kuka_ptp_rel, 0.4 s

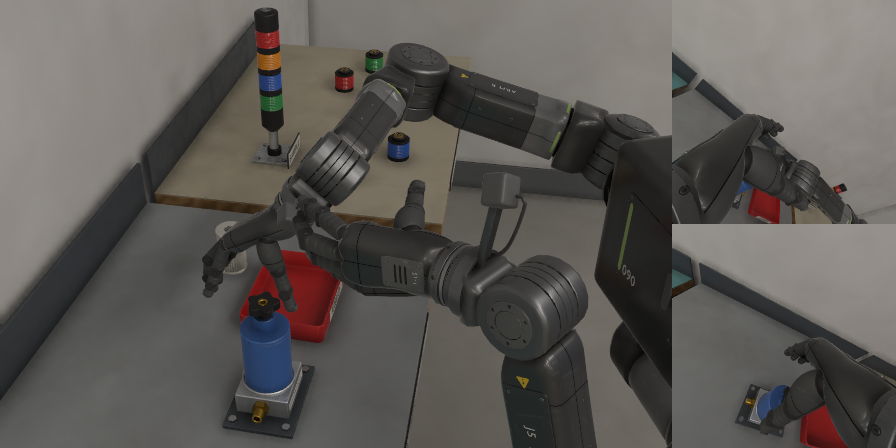R joints 107 28 -96 90 67 -82 94, 587 -110 1091, 8 15 -98, 89 -46 0, 96, tips 15 -12 123, 21 106 124, 4 106 125, -13 107 122, -28 104 102. L joints 64 24 -11 114 69 -75 96, 469 65 1342, 1 -100 -6, -100 -1 8, 96, tips 15 12 123, 21 -106 124, 4 -106 125, -13 -107 122, -28 -104 102. Torso joints 311. Camera 600 728 1775, -13 -81 -57, -99 16 -1

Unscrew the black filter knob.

R: PTP_REL {A1 4.62, A2 -2.33, A3 -4.59, A4 -1.32, A5 5.48, A6 -10.77, A7 7.97}
L: PTP_REL {A1 0.19, A2 -0.02, A3 -0.02, A4 -0.08, A5 0.02, A6 -0.07, A7 0.06}
SET_torso({t1 -0.9})
